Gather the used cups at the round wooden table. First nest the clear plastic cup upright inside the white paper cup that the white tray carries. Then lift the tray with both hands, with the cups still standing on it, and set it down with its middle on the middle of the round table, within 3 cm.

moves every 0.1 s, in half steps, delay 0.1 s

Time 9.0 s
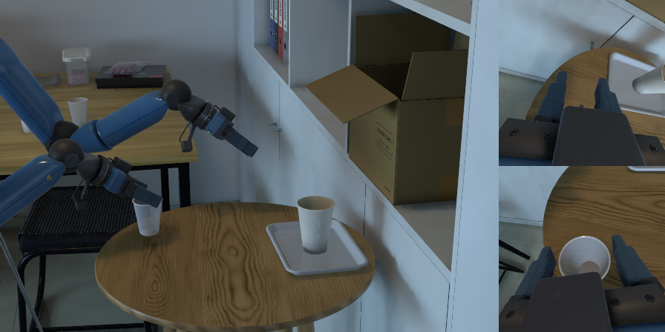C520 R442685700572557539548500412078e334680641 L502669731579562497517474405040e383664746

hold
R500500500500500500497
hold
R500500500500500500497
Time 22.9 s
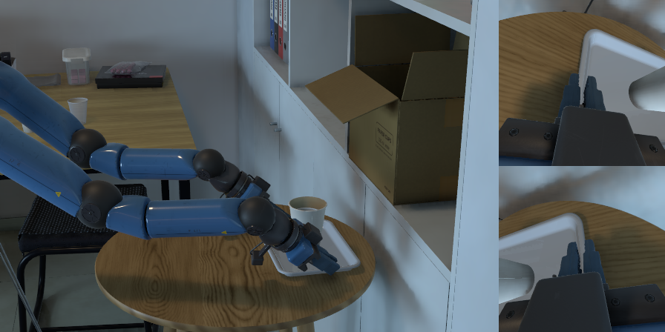C520 R542702641569565532518527406010e423662635 L522702699579562498518474405010e400664729

R496460499 L496460501
R490448499497500500500 L490448501
R480446497 L480446500
R475450497 L473452499
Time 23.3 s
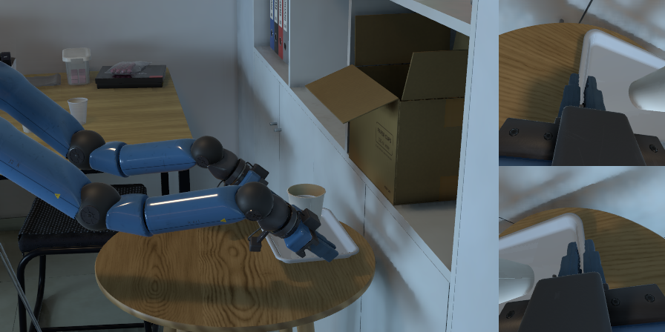C520 R541693640569565532518527405010e422663635 L520693699579562498518474405010e400665729

R476462496 L476464499
R483476497 L483476500
R490490499 L492490500
hold
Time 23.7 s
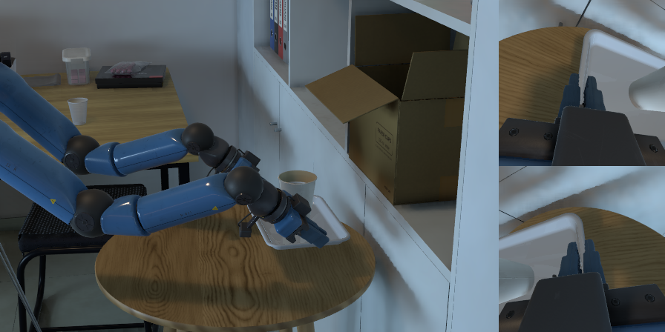C520 R536686640569565532518527405010e419667635 L516686699579562498518474405010e397668729

hold
R500498500
L499498501
hold
R493498499 L493498501
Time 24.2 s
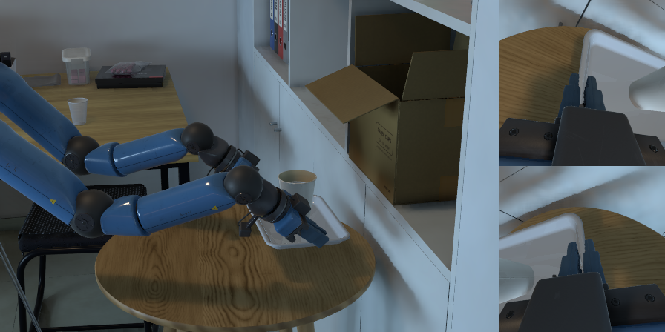C520 R536686640569565532518527405010e419667635 L516686699579562498518473405010e397669729

R482500499 L483498500
R465500496 L465500499
R443500494 L445500496
R428500493499502499500 L431500496
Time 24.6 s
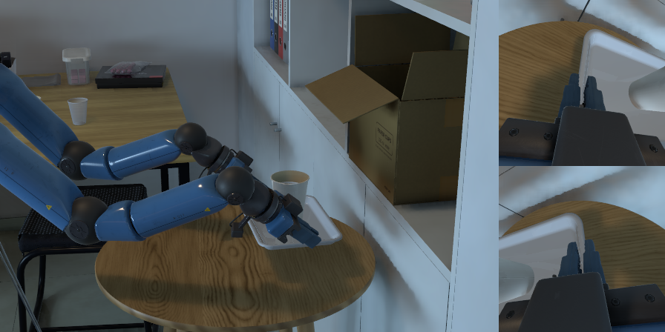C520 R530686640569565532518527405010e416671635 L510686698579562498518473405010e394672729

R422500493 L422500496
R419502493 L421504495503500500500
R421508492 L421508495501502501500
R431522493 L432522495
